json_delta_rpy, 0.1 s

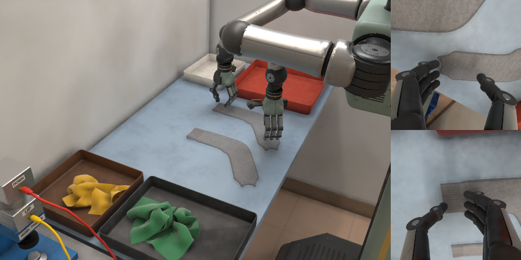R 640 -179 44, 0 0 -100, -100 0 0, 31, tips 0 -25 145, 23 24 147, 0 24 147, -23 24 147. L 376 -28 63, 0 0 -100, 54 -84 0, 74, tips 0 52 145, 23 -40 147, 0 -40 147, -23 -40 147. Base. Camera 18 1227 933, 39 -73 -56, -88 -47 0

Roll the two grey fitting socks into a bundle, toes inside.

{"right": {"position": {"x": -0.5, "y": -0.2, "z": -3.0}}, "left": {"position": {"x": -0.4, "y": 0.0, "z": -6.9}, "grip": 0.43, "thumb": {"thumb_x": 0.0, "thumb_y": -2.6, "thumb_z": -0.4}, "index": {"index_x": 0.0, "index_y": 3.3, "index_z": 0.0}, "middle": {"middle_x": 0.0, "middle_y": 3.3, "middle_z": 0.0}, "ring": {"ring_x": 0.0, "ring_y": 3.3, "ring_z": 0.0}}}
